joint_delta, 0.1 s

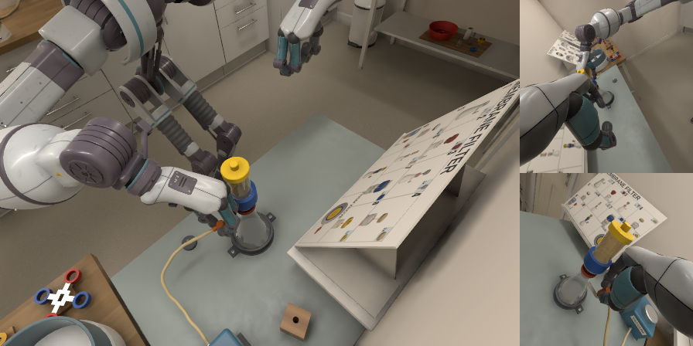R joints 7 76 35 122 77 -62 6, 603 -484 1009, 13 -1 -99, 94 32 12, 6, tips 23 43 152, 30 72 154, 5 67 154. L joints 136 28 -89 103 122 -61 -28, 602 -121 1137, 0 1 -100, 18 98 1, 20, tips 24 -30 133, 25 -87 135, 9 -54 93. Torso joints 397. Camera 848 -641 1525, -37 47 -80, 86 51 -9

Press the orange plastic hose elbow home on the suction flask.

R499499499500499501499494t500512496i499491497m501496498 Lt500500500i500500500m500500499
